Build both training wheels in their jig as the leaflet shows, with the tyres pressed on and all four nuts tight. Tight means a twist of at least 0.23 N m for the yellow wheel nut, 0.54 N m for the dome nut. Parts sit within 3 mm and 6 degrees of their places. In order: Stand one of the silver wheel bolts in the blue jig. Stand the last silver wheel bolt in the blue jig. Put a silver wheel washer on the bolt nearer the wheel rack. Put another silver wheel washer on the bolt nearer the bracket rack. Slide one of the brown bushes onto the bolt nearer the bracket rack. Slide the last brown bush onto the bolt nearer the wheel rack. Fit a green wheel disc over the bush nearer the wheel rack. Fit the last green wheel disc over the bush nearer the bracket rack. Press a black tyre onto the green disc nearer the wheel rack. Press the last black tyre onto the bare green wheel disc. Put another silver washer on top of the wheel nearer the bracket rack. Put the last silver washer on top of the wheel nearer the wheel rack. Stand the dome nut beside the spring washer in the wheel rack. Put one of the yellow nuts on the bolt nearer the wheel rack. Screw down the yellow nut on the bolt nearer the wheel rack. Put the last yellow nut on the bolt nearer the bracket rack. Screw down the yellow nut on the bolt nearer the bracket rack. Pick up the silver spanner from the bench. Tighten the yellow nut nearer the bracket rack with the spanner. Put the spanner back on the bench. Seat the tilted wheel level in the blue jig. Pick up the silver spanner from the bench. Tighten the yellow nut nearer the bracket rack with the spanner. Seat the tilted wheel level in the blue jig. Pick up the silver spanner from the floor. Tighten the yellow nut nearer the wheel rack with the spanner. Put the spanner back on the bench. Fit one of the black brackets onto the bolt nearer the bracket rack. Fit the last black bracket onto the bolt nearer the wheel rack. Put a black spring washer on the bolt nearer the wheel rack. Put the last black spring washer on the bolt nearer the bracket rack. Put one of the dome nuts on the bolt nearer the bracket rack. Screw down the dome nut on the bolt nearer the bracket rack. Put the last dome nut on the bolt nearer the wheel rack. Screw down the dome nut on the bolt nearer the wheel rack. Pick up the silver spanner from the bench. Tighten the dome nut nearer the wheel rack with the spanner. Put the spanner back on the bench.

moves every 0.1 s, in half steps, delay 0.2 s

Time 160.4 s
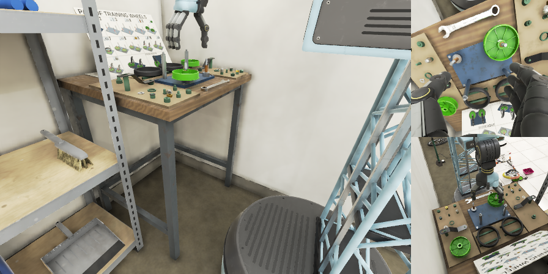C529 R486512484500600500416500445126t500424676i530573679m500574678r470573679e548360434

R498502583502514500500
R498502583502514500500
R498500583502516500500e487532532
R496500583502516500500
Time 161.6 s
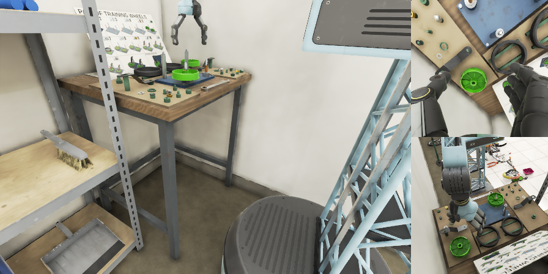C529 R483514535501600499403500475126t500424676i530573679m500574678r470573679e541385458

R498552563502508502500
R499568536
R499552516
R499520504502500500500
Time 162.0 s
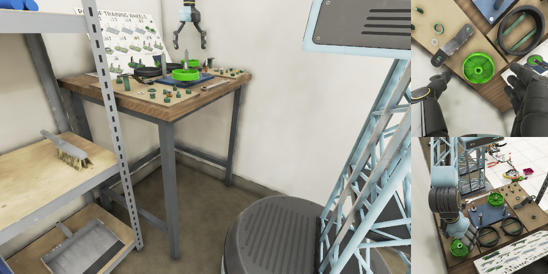C529 R482523550500600499402500483126t500424676i530573679m500574678r470573679e538399466

hold
R500498498
hold
hold
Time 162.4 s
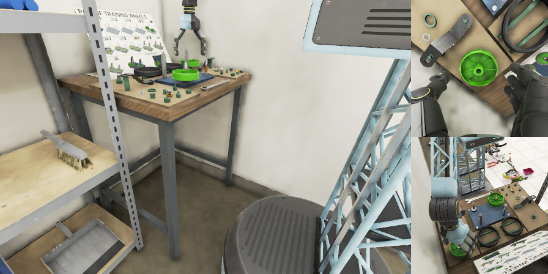C529 R482527551500600500402500483126t500424676i530573679m500574678r470573679e538401467

hold
R500532500t500502500i500498500m500498500r500499500
R502562498t500503500i500499500r500500499
R502570498t500501500i500500499m500499500
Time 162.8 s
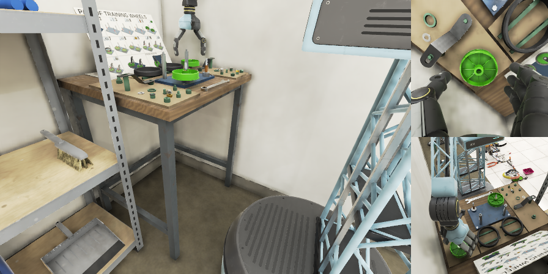C529 R482529551500600500402500483126t500424676i530573679m500574678r470573679e538402467

R500548498t500501500m500499500r500501500
R500520498t500506501i500498501m500497501r500498501
R500508498t500501500i500499500m500499500r500499500
Rt500504500i500497500m500498500r500496500
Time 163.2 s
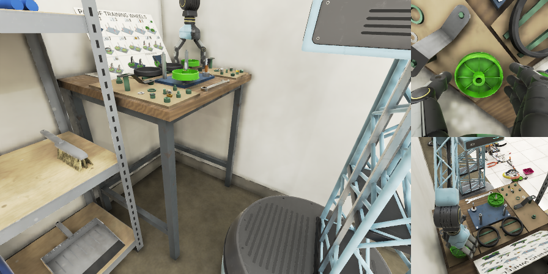C529 R482540550500600500402500483122t500427676i530572678m500572678r470573678e536407470

Rt500506500i500496500m500497500r500495500
Rt500498500i500501500m500501500r500501500
Rt500499500i500498500m500498500r500499500
Rt500502500i500495500m500495500r500496500
Rt500507500i500491500m500491500r500491500
Rt500510500i500489500m500489500r500489500
Rt500509500i500489500m500489500r500489500
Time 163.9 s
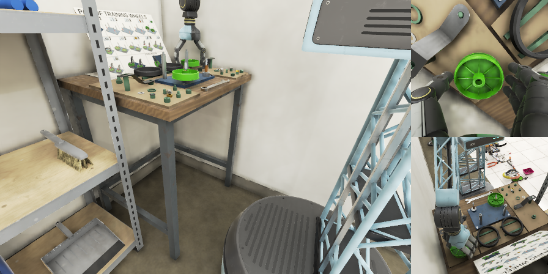C529 R482540550500600500402500483113t500430677i530567678m500567678r470567678e536407470

Ri500489500m500497500r500489500
Rt500495500i500496500m500500499r500496500
Rt500499500i500501500m500498500r500501500
Rt500506500i500501500m500494500r500501500
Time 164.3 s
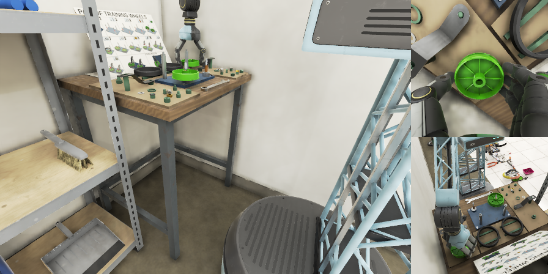C529 R482540550500600500402500483102t500436676i530554678m500562678r470555678e536407470

Rt500511500i500498500m500493501r500498500
hold
Rt500513500i500492500m500488500r500492500
Rm500486500
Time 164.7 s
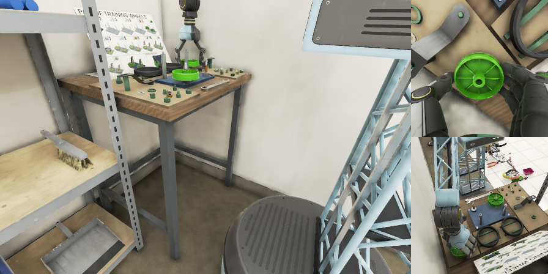C529 R482540550500600500402500483101t500437676i530554678m500561678r470555678e536407470

hold
Rt500513500
R500498500
R500488500
R500476500
R502468500
R502468498
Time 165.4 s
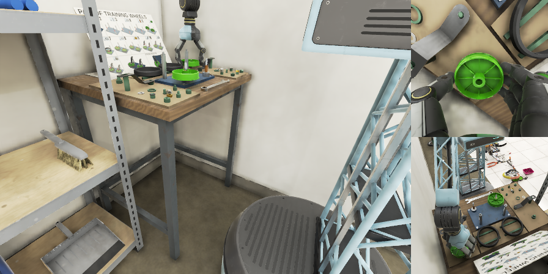C529 R482539551500600500402500483100t500437676i530552678m500560678r470553679e537406469

R501462496
R502452492
R502448488
R505450487
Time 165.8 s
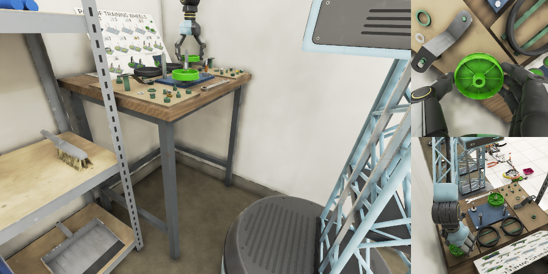C529 R483531550500600500402500483100t500437676i530552678m500560678r470553679e538401467

R512452470500494500500
R524452452498486500500
R530450441498482500500
R532454441500482500500
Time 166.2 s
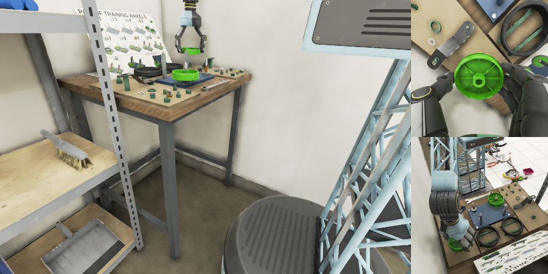C529 R484522545500600500402500480100t500437676i530552678m500560678r470553679e542390462

R532470431500484498500
R533484417498482498500
R531492408498482500500
R531494408498482500500
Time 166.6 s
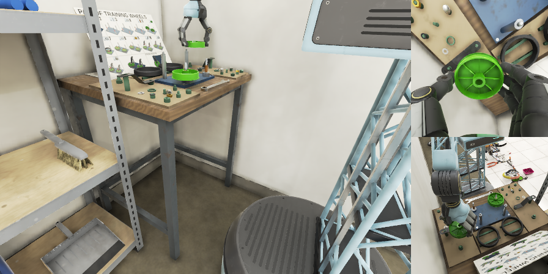C529 R491514532500600501405500468100t500437676i530552678m500560678r470553679e548377454

R533494409498482500500
R530496410498482500500
R528504414498482500500
R523514415498484500500
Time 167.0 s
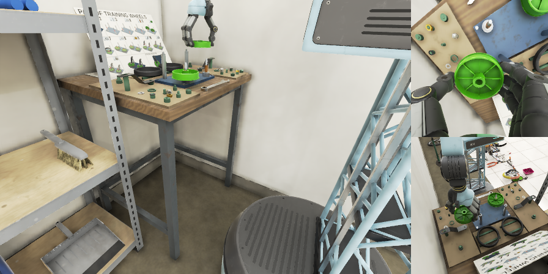C529 R498513514500600501410500456100t500437676i530552678m500560678r470553679e553366445

R519520416498484500500
R518520420498484500500
R513518444
R508518469500496500500
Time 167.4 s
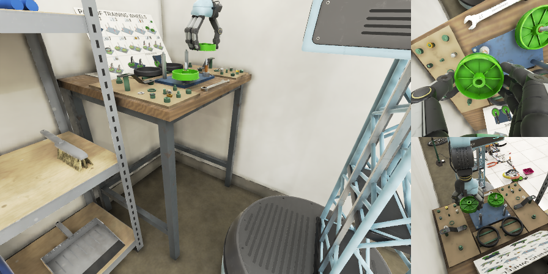C529 R502516496500600500416500446100t500437676i530552678m500560678r470553679e556360438

R503520486
R502518488
R502512492
hold
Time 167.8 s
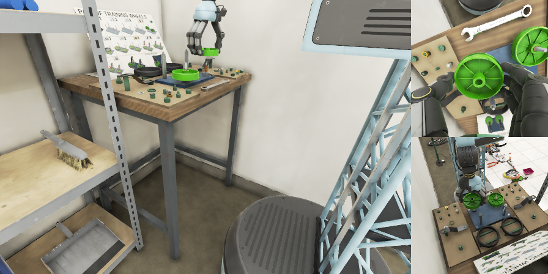C529 R504520490500600500418500443100t500437676i530552678m500560678r470553679e555360438

hold
hold
R500502500
R498508498
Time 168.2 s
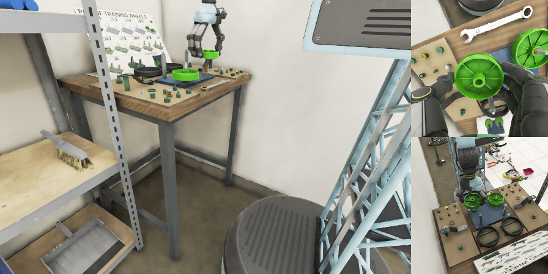C529 R504521489500600500418500443100t500437676i530552678m500560678r470553679e554360438

R498512498
R500514498
R502514500
R500514500
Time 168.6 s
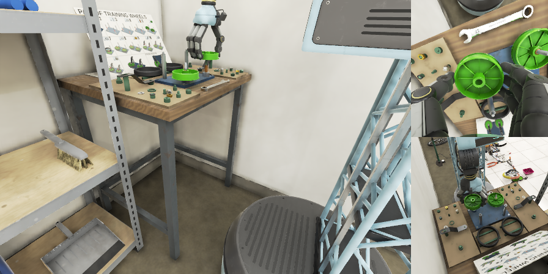C529 R504523489500600500418500443100t500437676i530552678m500560678r470553679e554361439

R500514500
R500516500
R502516500
R500514500
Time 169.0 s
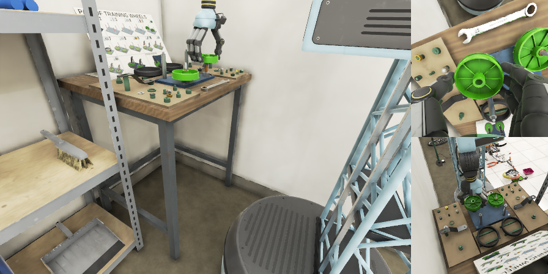C529 R504526489500600500418500443100t500437676i530552678m500560678r470553679e552363441

hold
R500502498
hold
R500500500
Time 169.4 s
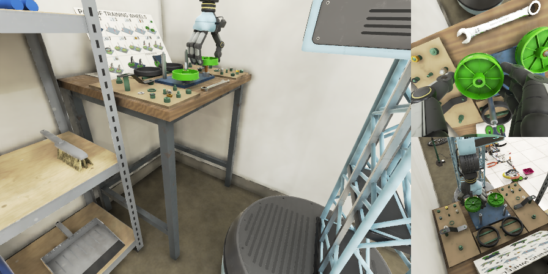C529 R504528489500600500418500443100t500437676i530552678m500560678r470553679e552364442

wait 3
R500500500
R500502502
R500504502
R500504500
R498506500
